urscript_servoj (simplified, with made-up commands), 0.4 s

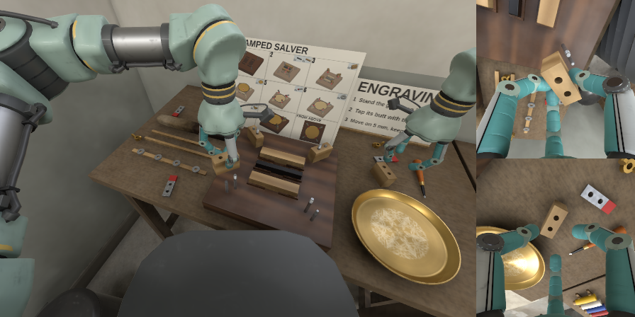R joints 114 69 -111 101 -117 109 -98, 447 -435 899, 0 0 -100, 5 -100 0, 49, tips 0 -33 147, 28 16 146, -28 16 147. L joints 105 20 -90 107 -107 109 -104, 413 30 945, -7 -1 -100, -91 -41 7, 17, tips 0 27 146, 7 -9 142, -7 -9 142. Torso joints 256. Base. Head 0 49. Camera 104 -2 1289, 66 0 -75, 0 -100 0
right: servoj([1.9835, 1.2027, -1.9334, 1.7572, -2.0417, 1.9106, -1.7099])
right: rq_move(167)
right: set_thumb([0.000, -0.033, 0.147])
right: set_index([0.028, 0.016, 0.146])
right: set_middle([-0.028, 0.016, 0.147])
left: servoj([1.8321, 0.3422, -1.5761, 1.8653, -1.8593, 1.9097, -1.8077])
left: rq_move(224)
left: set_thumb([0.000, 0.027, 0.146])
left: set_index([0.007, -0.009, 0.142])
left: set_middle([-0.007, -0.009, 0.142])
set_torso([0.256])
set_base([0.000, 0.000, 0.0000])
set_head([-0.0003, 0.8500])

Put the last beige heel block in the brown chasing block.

right: servoj([1.9427, 1.2152, -1.9354, 1.7690, -2.0465, 1.8592, -1.7152])
right: rq_move(168)
left: servoj([1.8337, 0.3417, -1.5763, 1.8628, -1.8583, 1.9108, -1.8102])
left: rq_move(251)
left: set_thumb([0.000, -0.001, 0.132])
left: set_index([0.011, 0.009, 0.138])
left: set_middle([-0.011, 0.010, 0.138])
set_base([0.000, 0.000, 0.0003])
